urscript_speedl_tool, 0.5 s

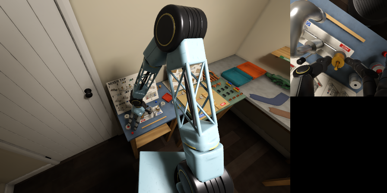R -32 842 497, 8 99 12, -54 14 -83, 36, tips 0 -31 176, 30 124 157, 0 28 179, -30 125 157. Base. Camera 906, 0 77 64, 100 0 0

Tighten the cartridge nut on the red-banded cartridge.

speedl(in_tool([0.000, -0.001, 0.000, 0.01, 0.00, 0.02]), a=5)
rq_move(227)
set_thumb([0.000, 0.021, -0.007])
set_index([0.000, 0.000, 0.000])
set_middle([0.000, -0.017, -0.003])
set_ring([0.000, 0.000, 0.000])
set_base([0.000, 0.000, 0.000])
